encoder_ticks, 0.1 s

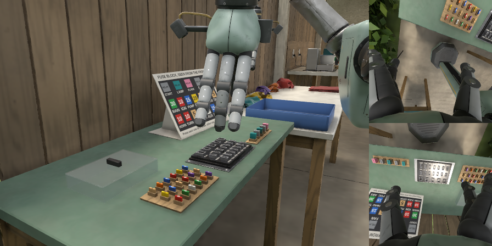R joints 137 12 -96 102 -84 46 90, 411 3 309, 0 0 -100, 0 100 0, 126, tips 0 -76 145, 23 102 129, 0 74 147, -23 102 129. L joints 15 131 -9 108 -77 47 -159, 364 498 284, 7 -15 -99, 6 -99 15, 126, tips 0 76 145, 23 -100 132, 0 -74 147, -23 -100 132. Torso joints 680. Base. Camera 262 951 373, 36 -90 -26, -93 -37 -1
3607,2185,952,3211,1096,2568,3074,126,0,-76,145,23,102,129,0,74,147,-23,102,129,2222,3536,1950,3280,1169,2588,238,126,0,76,145,23,-100,132,0,-74,147,-23,-100,132,680,0,0,2048

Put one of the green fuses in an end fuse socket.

3607,2185,951,3210,1095,2568,3073,126,0,-75,145,23,102,129,0,74,147,-23,102,129,2288,3469,1896,3288,1155,2566,228,126,0,76,145,23,-103,128,0,-74,147,-23,-103,128,680,0,0,2048
